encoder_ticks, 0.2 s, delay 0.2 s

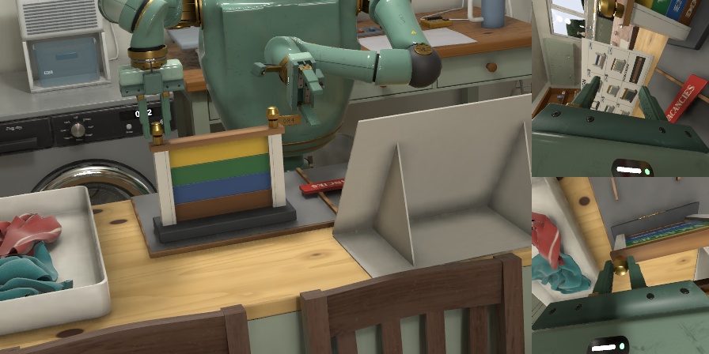R joints 112 24 -108 43 -109 112 152, 639 -287 1080, 0 0 -100, -14 99 0, 25. L joints 73 11 -86 117 59 -154 63, 505 21 1057, 94 16 -31, -31 -5 -95, 69. Torso joints 328. Camera 2184 -195 1550, -93 6 -35, 9 99 -7
3320,2320,817,2533,808,3322,3779,25,2880,2171,1074,3385,2723,291,2760,69,328

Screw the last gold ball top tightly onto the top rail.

3320,2319,817,2532,808,3323,3780,39,2880,2171,1074,3384,2723,291,2760,69,328
